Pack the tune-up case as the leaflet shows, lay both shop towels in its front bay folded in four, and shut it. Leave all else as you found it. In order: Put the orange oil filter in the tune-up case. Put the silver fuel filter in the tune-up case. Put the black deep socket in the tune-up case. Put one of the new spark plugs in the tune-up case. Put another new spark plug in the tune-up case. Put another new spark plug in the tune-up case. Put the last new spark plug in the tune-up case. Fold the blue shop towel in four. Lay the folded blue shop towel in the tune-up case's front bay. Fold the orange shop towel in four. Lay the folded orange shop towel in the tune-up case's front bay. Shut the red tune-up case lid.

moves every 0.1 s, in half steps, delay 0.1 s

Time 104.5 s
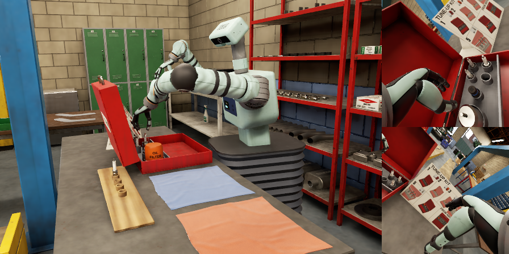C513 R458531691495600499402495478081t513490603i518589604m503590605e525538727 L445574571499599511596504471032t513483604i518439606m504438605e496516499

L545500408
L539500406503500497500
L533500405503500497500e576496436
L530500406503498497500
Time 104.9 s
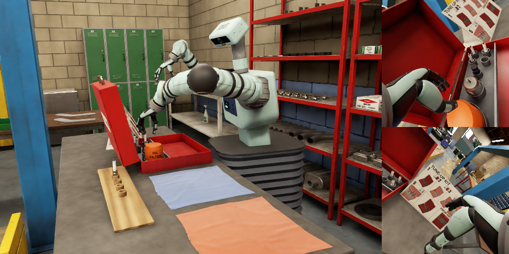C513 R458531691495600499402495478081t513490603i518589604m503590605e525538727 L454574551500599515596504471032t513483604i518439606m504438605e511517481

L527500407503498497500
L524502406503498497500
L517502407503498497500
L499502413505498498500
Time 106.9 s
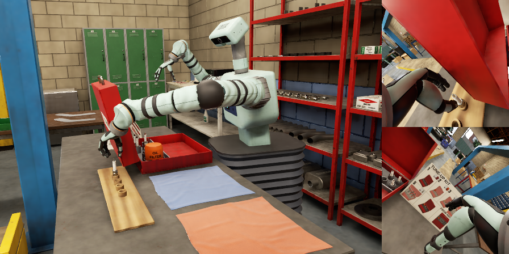C513 R458531691495600499402495478081t513490603i518589604m503590605e525538727 L425586512504596527597503475032t513483604i518439606m504438605e512528477

L502522505
L504520502
L504520500
L503518499
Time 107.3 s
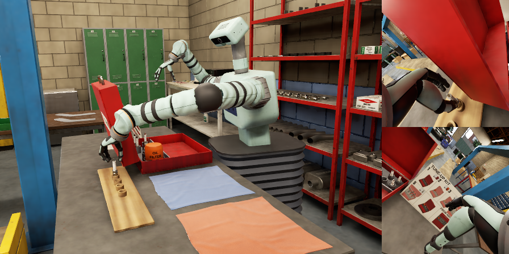C513 R458531691495600499402495478081t513490603i518589604m503590605e525538727 L425591514504596527597503476032t513483604i518439606m504438605e511531478

L501516498
L503510499
hold
hold
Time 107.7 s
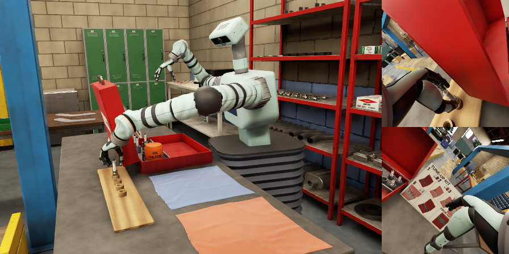C513 R458531691495600499402495478081t513490603i518589604m503590605e525538727 L425595514504596527597503475032t513483604i518439606m504438605e511533478

hold
L501496498t500495500i500506499m500505500
L502496496
Lt500495500i500506500
Lt500496500i500504500m500505500
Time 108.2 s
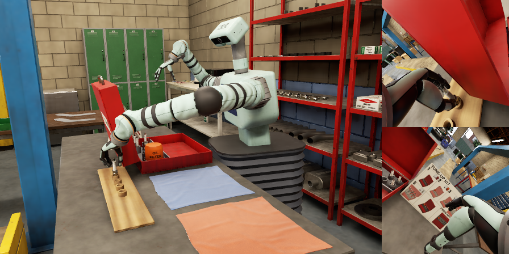C513 R458531691495600499402495478081t513490603i518589604m503590605e525538727 L425595513504596527597503476023t513479604i518443605m504442605e511533478

Lt500496500i500504500m500505500
Li500505500
Lt500496500i500504500m500505500
Lt500496500i500505500m500505500
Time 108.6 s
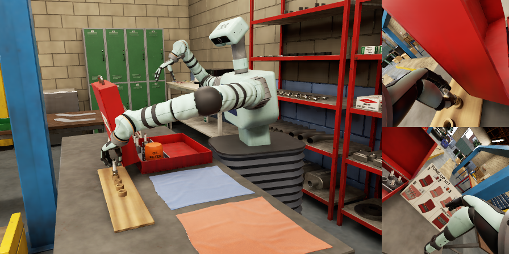C513 R458531691495600499402495478081t513490603i518589604m503590605e525538727 L425595513504596527597503476015t513475604i518448605m504447605e511533478

Lt500496500i500505500m500505500
Lt500496500i500505500m500505500
Lt500496500i500505500m500505500
Lt500499500i500502500m499500500
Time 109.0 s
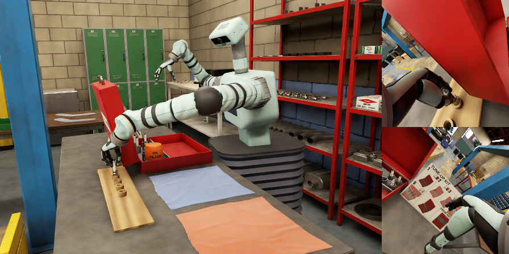C513 R458531691495600499402495478081t513490603i518589604m503590605e525538727 L425595513504596527597503476007t513472605i518453606m504453606e511533478

L503496499t500494498i499504498m500501499
L501490498t501489496i499506497m500502498
L501480498t501487495i499507496m500504498
L503474499t501492498i499505498m500502499
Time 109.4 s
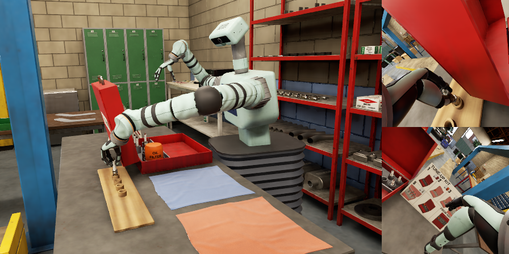C513 R458531691495600499402495478081t513490603i518589604m503590605e525538727 L425594513504596527597503476004t513470604i518454605m503453605e511533478

L504474500t501493498
L507472494
L510470487
L513472479
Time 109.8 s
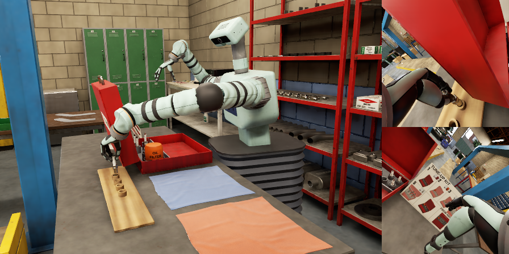C513 R458531691495600499402495478081t513490603i518589604m503590605e525538727 L425588512504596527597503476004t513470604i517454605m503453605e512530477

L518474473
L528472475e526480485
L536468480
L547464487
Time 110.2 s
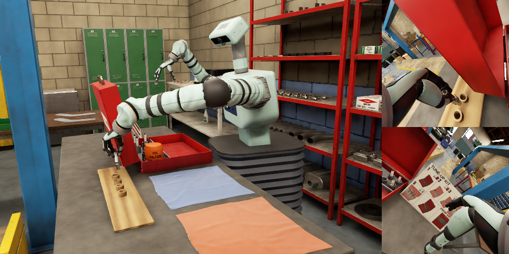C513 R458531691495600499402495478081t513490603i518589604m503590605e525538727 L430582507504596527597503476004t513470604i517454605m503453605e517527474

L557464493t500491497i500507497m501504498
L561462504t500490497
L562464517t500490496i500508497
L563466535501502498500i499506498
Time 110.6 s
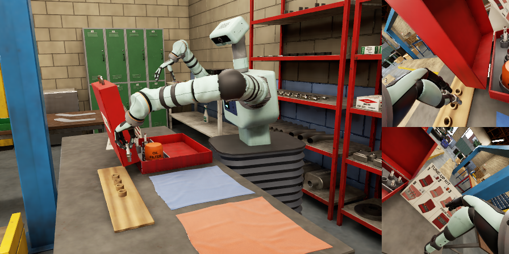C513 R458531691495600499402495478081t513490603i518589604m503590605e525538727 L442575507503596527597504476004t513470604i518455605m504453605e527521469

L565466553501504498500
L560468564m500505498
L553470572500504500500
L543476578
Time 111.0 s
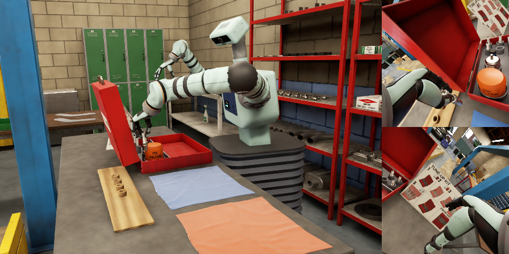C513 R458531691495600499402495478081t513490603i518589604m503590605e525538727 L455568518504596526597503474003t513469604i517455605m504453605e535515467

L532482585501504498500e472484515
L513488588501506498500e451486523
L497494590e435492532
L489496590502502501500
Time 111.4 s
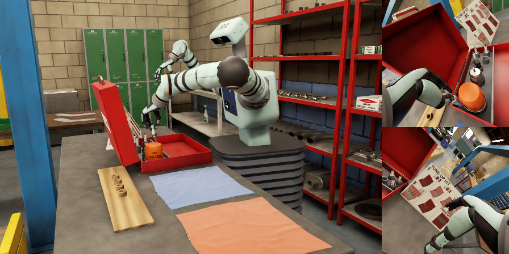C513 R458531691495600499402495478081t513490603i518589604m503590605e525538727 L460565537505596526596503471003t513469604i517455605m503453605e529512470

L486496592502502501500
L484496591502504501500
L482496590
L480496589500502500500
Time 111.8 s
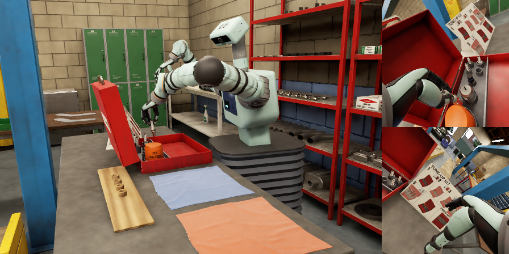C513 R458531691495600499402495478081t513490603i518589604m503590605e525538727 L456565558506596526595503469003t513469604i517455605m503453605e513511480

L481498587500504500500
L483500584501504503500
L482502579501504503500
L482506575e459502567
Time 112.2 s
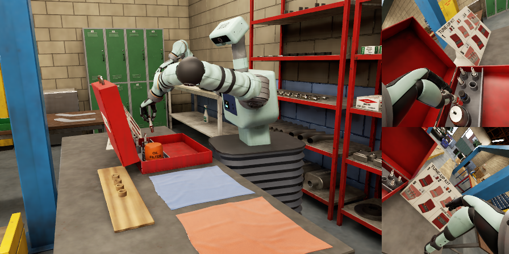C513 R458531692495600499402495478081t513490603i518589604m503590605e525538727 L451566578507596526594502467003t513469604i517455605m503453605e499511496

L481510572
L481514561501502503500
L482518549m500506497
L481522540
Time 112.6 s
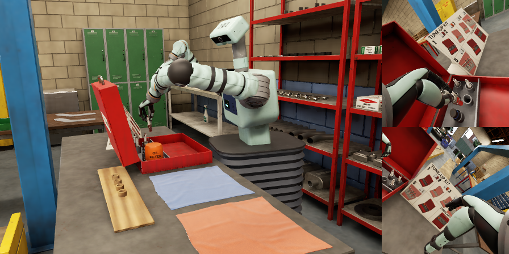C513 R458531692495600499402495478081t513490603i518589604m503590605e525537727 L447569593507596526594502465003t513469604i517455605m503453605e491512510

L484528534
L489530521
L494530508
L499530502
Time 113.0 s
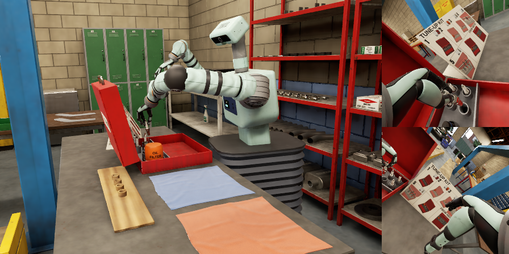C513 R458531692495600499402495478081t513490603i518589604m503590605e525537727 L444576600507596526594503465003t513469604i517455605m503453605e488518519

L503528499
L503524497
L503518497
L503510497t500491498m501506497
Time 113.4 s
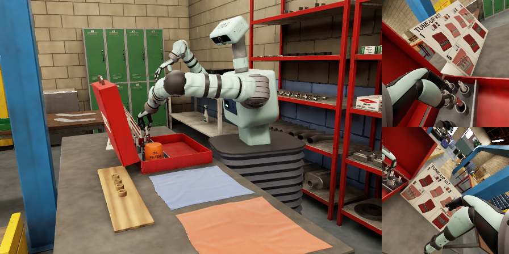C513 R458531691495600499402495478081t513490603i518589604m503590605e525537727 L443582600507596526594503465003t513469604i517455605m503453605e487522519

hold
hold
hold
L504500500491500505500
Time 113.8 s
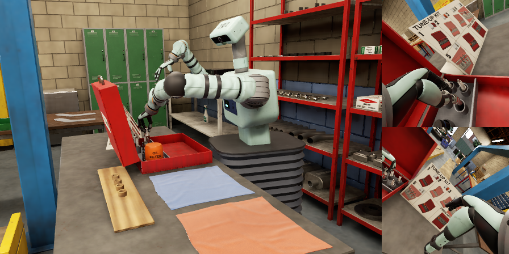C513 R458531692495600499402495478081t513490603i518589604m503590605e525537727 L444584600507596526594503465003t512470604i517455605m503453605e486524519

L506504500483500510500
L506508502485500509500
L504510500491500505500
L503512497
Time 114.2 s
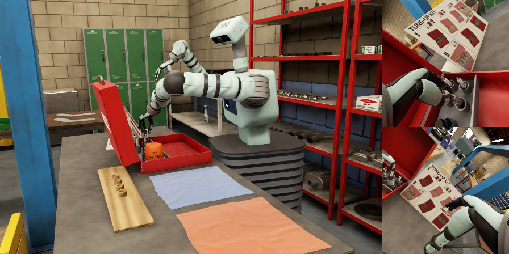C513 R458531692495600499402495478081t513490603i518589604m503590605e525537727 L444585601501599517593505465003t512470604i517455605m503453605e486522523

L503514497
L503516499
L503516499
L503516499
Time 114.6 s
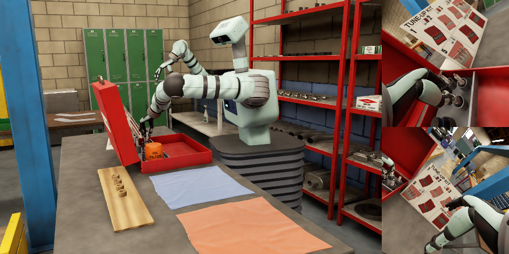C513 R458531691495600499402495478081t513490603i518589604m503590605e525537727 L444589600501599516593505465003t512470604i517455605m503453605e486525524

L503516499
L503514499
L503512499t499490496i500505498
L503506499
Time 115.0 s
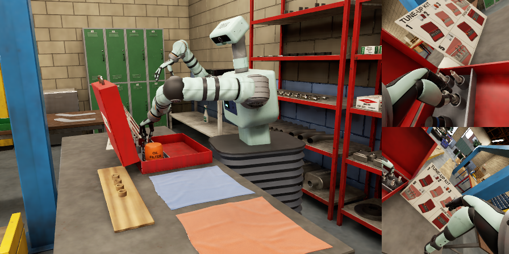C513 R458531692495600499402495478081t513490603i518589604m503590605e525537727 L444593601501599516593505464003t512470604i517455605m503453605e485528524

hold
hold
Lt500493498i500503499m501505498
Lt500498499i500501499m500502499
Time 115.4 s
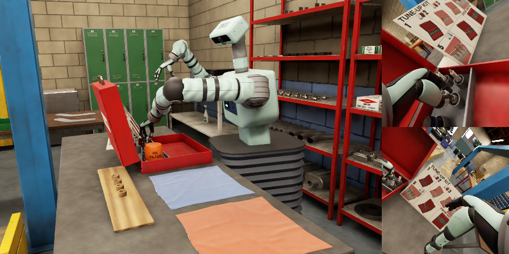C513 R458531692495600499402495478081t513490603i518589604m503590605e525537727 L444594601501599516593505465003t512470604i518455605m503453605e485528524

Lt500501500i500499500m500499500
Lt500501500i500499500m500499500
Lt500501500i500498500m500498500
Lt500502500i500497500m500498500
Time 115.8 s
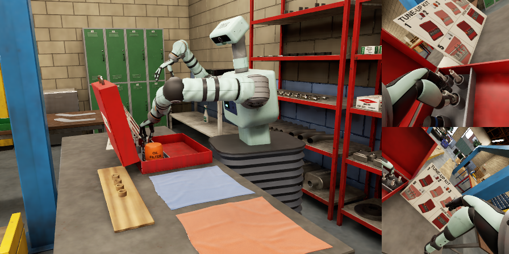C513 R458531692495600499402495478081t513490603i518589604m503590605e525537727 L444594601501599516593505465006t512471604i518454605m503451605e485528524

Lt500506500i500492500m500494500
Lt500509500i500489501m500491500
Lt501506500
hold
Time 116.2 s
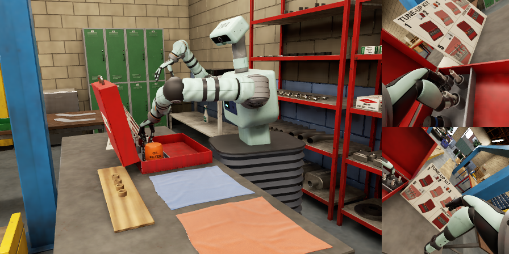C513 R458531692495600499402495478081t513490603i518589604m503590605e525537727 L444594601501599516593505465021t512478604i518445605m503444605e485528524

Li500498500
Lt500501500
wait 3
L502490496
L502480496e499482502
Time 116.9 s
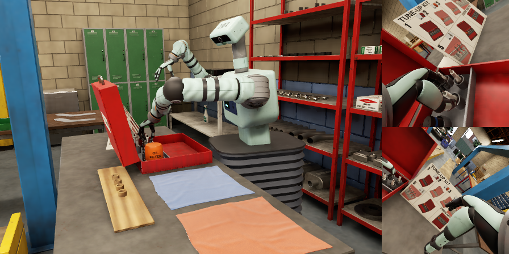C513 R458531692495600499402495478081t513490603i518589604m503590605e525537727 L444594601501599516593505465026t513480604i518442605m503441605e485528524

L503468499
L504460500
L504456500
L505458498500498500500
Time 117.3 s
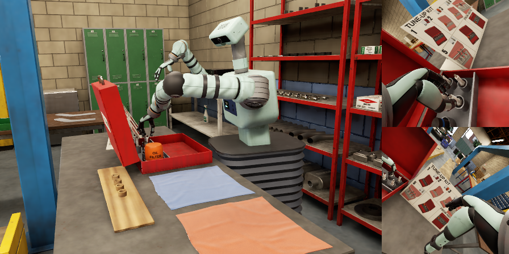C513 R458531692495600499402495478081t513490603i518589604m503590605e525538727 L444587601501599516593505465026t513480604i518442605m503441605e485523524

L514454497497494501500
L526450495496488500500
L536454496494484500500
L544460494491480501500
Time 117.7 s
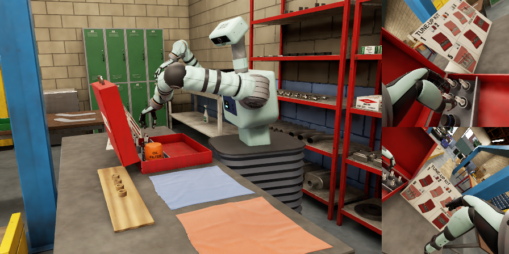C513 R458531691495600499402495478081t513490603i518589604m503590605e525538727 L448577600499599514596505471026t513480604i518442605m503441605e487516524

L544466492491478501500
L542474493494480500500
L533484494494486498500
L524490495496490498500
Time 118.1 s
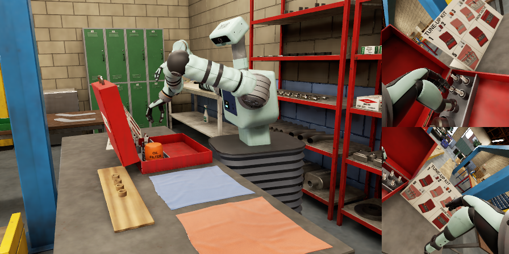C513 R458531692495600499402495478081t513490603i518589604m503590605e525538727 L458571599497600508599504485026t513480604i518442605m503441605e489505527

hold
hold
L503496499498500499500
hold
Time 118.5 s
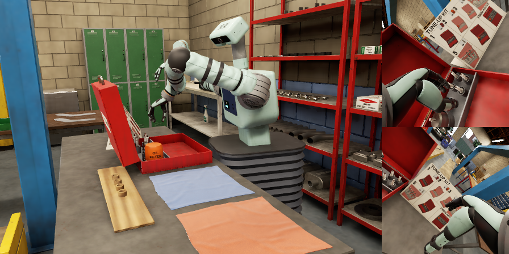C513 R458531691495600499402495478081t513490603i518589604m503590605e525537727 L460570598498600507599503488026t513480604i518442605m503441605e490502529

hold
hold
B496504502
B489512506
B481521511
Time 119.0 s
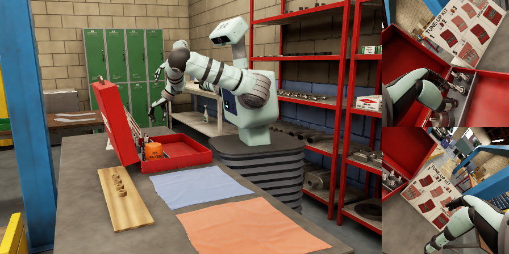C513 R458532691496600498403495478081t513490603i518589604m503590605e525538726 L460570598498600506599503489026t513480604i518442605m503441605e491502529

B474529515
B468536518
B463541521
B460545523
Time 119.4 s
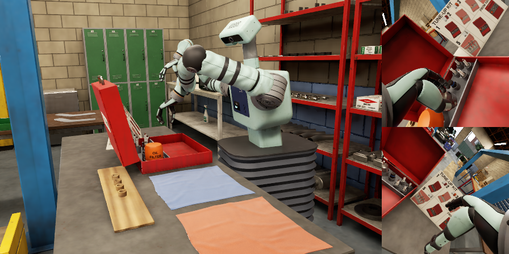C513 R468531676495600499404495474081t513490603i518589604m503590605e533537714 L474570583497600506600503493026t513480604i518442605m503441605e508501515

B458546524
B457546524
B458546523
B461543522
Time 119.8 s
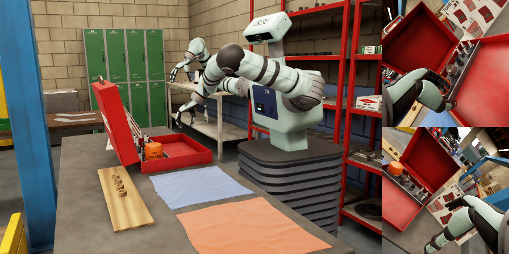C513 R484531652496600498406495467081t513490603i518589604m503590605e546538695 L497570560497600506600503500026t513480604i518442605m503441605e536502495

B466538520
B471532517
B477525513
B485517508
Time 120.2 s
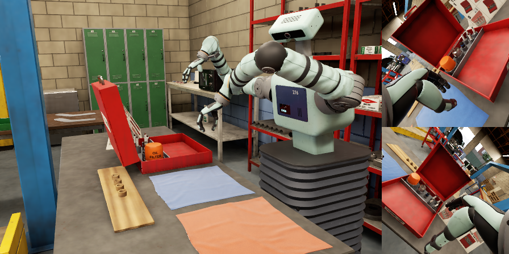C513 R500531632495600498408495461081t513490603i518589604m503590605e559538680 L519569541496600506600503506026t513480604i518442605m503441605e560502479

B493508504
hold
hold
hold
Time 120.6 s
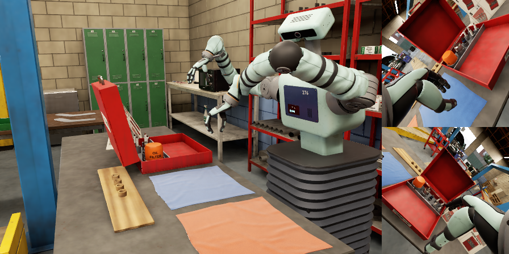C513 R504531627495600498409495460081t513490603i518589604m503590605e562538676 L524570537496600506600503508026t513480604i518442605m503441605e567502475

hold
hold
hold
hold
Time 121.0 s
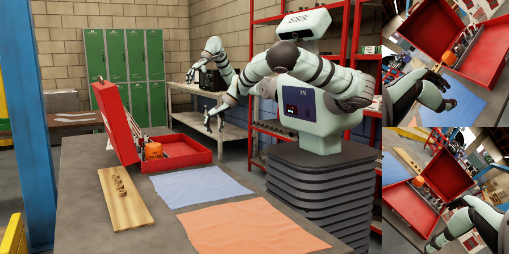C513 R504531628496600498409495460081t513490603i518589604m503590605e562537676 L524570537497600506600503508026t513480604i518442605m503441605e567502475

hold
E496502
E478510
E452521
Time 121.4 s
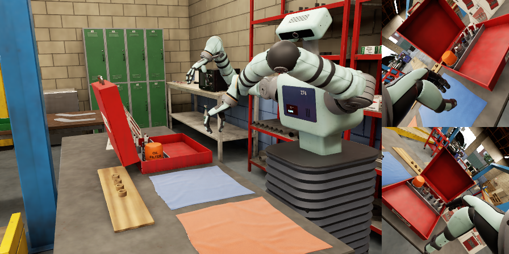C513 R503531628496600498409495460081t513490603i518589604m503590605e562538676 L523570537497600506600503508026t513480604i518442605m503441605e567502475

E434529
E435529
E457519
hold
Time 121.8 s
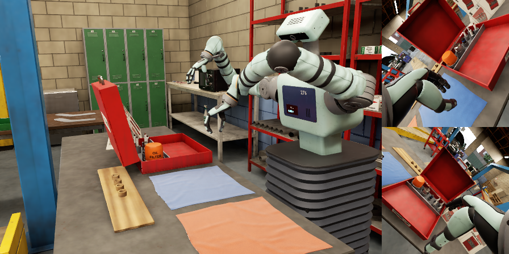C513 R504531628496600498409495460081t513490603i518589604m503590605e562538676 L524570537497600506600503508026t513480604i518442605m503441605e567502475

hold
hold
hold
hold
hold
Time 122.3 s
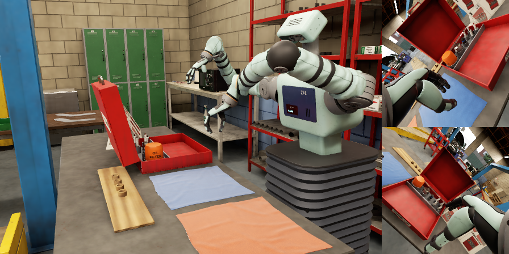C513 R504531628496600498409495460081t513490603i518589604m503590605e562538676 L524570537497600506600503508026t513480604i518442605m503441605e567502475

L503496488t500503500i500496500m500497500
L505496476t500504500m500496500
L505498462
L503502451498498499500
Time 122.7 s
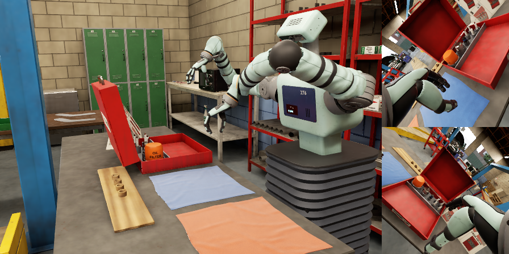C513 R503531628496600498409495460081t513490603i518589604m503590605e562538676 L524570534496600506600503508031t513483604i518439605m503438605e568502473

L503504438
L502506428498498499500
L497508422498496499500
L494510419
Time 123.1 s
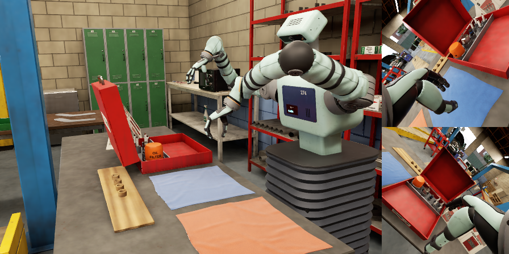C513 R504531628496600498409495460081t513490603i518589604m503590605e562538676 L524571519497600505599503510033t513484604i518438605m503437605e572503462

L491512421498498499500
L487514421498496499500
L482516424498496499500
L480518426498496501500
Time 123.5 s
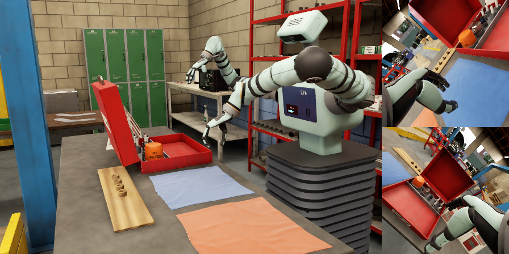C513 R504531628496600498409495460081t513490603i518589604m503590605e562538676 L520575502497600504599503512033t513484604i518438605m503437605e579507450

L475520426498496501500
L472520430498496499500
L470520437500494500500
L468520443
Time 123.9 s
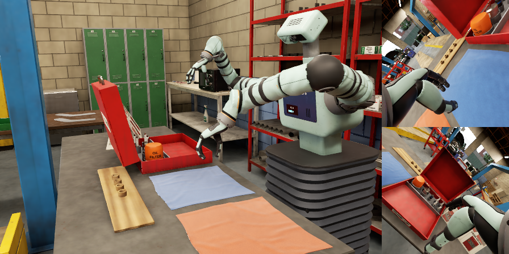C513 R504531628496600498409495460081t513490603i518589604m503590605e562538676 L514580486497600502599502515034t513484604i518438605m503437605e583513443

L467518449499496502500
L463518454499494502500
L460520457499494502500e488518507
L460522457499496502500
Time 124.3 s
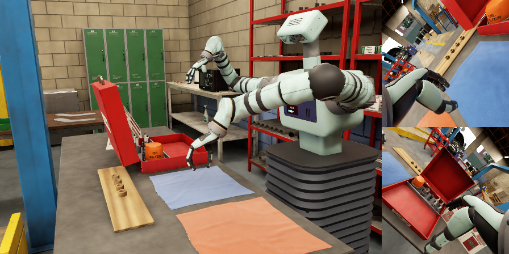C513 R504531628496600498409495460081t513490603i518589604m503590605e562538676 L506585475497600502598502519034t513484604i518438605m503437605e583518441

L461524460499496502500
L462526464500496500500
L463528469499496502500
L466530474
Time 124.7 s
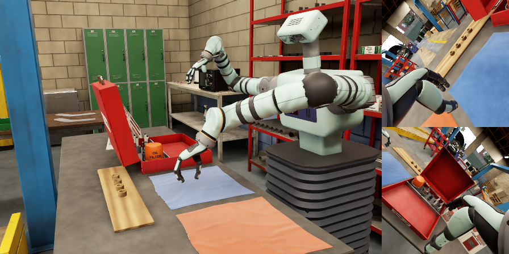C513 R504531628496600498409495460081t513490603i518589604m503590605e562538676 L496591467497600502598502522034t513484604i518438605m503437605e580523443

L474526482
L482524491
R504496499 L489524495
L493524496
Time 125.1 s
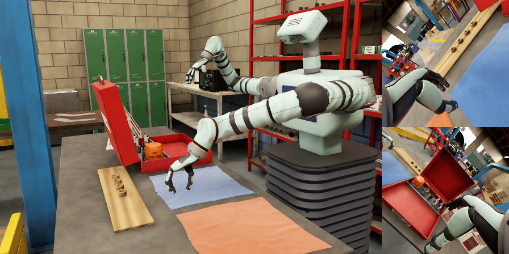C513 R503531628496600498409495460081t513490603i518589604m503590605e562538676 L491598463497600502597503522034t513484604i518438605m503437605e576530446

L495522496
L495518496
L499508498
hold
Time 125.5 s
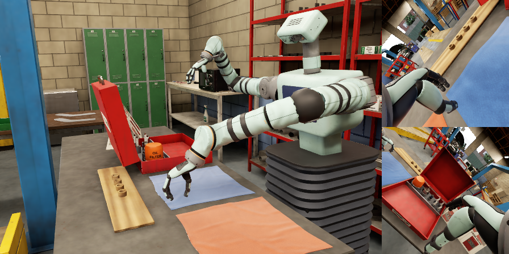C513 R504531628496600498409495460081t513490603i518589604m503590605e562538676 L489603463496600502597503522034t513484604i518438605m503437605e575534448

hold
hold
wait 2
R502498492500496500500
R501502484498488501500
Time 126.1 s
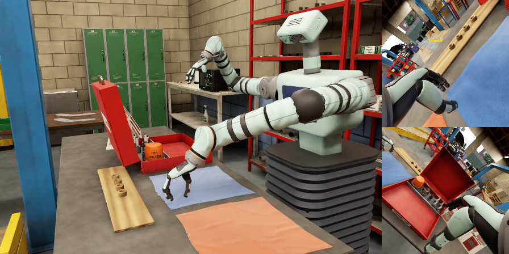C513 R504531628496600498409495459081t513490603i518589604m503590605e562538676 L489603463496600502597503522034t513484604i518438605m503437605e575534448

R499506475495480503500e493506496
R498508464493474502500e493506496
R500512450489466503500e491510495
R501512438484460506500e491514495
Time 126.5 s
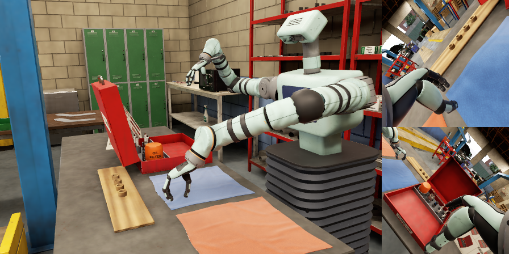C513 R502533620495600493417492445081t513490603i518589604m503590605e561539675 L489602463496600502597503522034t513484604i518438605m503437605e575534448

R505510424476456506500e486518492
R509502411467452505500e480518488
R518496401458450503500e477524485
R524484394448452502500e477526485
